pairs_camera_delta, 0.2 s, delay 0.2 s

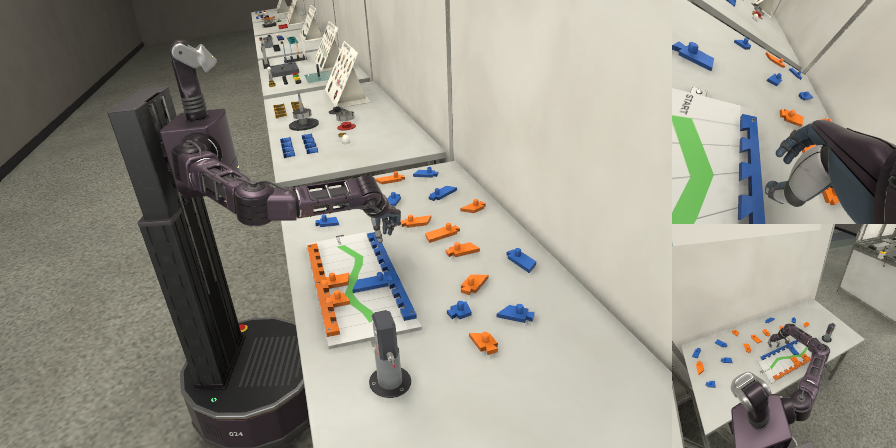R 129 29 1407, 11 87 48, 49 -47 73, 30, tips 12 18 104, 20 61 105, 5 61 105, -8 34 55, -18 32 50. Base. Camera 773, -13 -87 -47

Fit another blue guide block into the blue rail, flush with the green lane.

position x=+17 y=-51 z=+90 rotation rx=+0.2 ry=+0.1 rz=-0.1 grip=+1 thumb thumb_x=+0 thumb_y=+0 thumb_z=+0 index index_x=+0 index_y=+1 index_z=+0 middle middle_x=+0 middle_y=+0 middle_z=+0 ring ring_x=+0 ring_y=+0 ring_z=+0 little little_x=+1 little_y=+0 little_z=-1
